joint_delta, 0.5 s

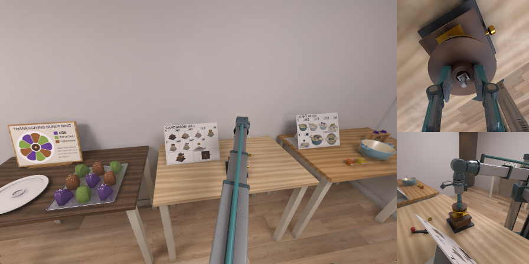R joints 61 98 154 186 -3 -100 15, 423 -689 1009, -6 1 -100, -97 -24 6, 31. Torso joints 636. Base. Camera 19 106 1651, 62 -61 -49, -70 -71 0

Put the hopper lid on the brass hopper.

R500490499499499509501469 B500500500
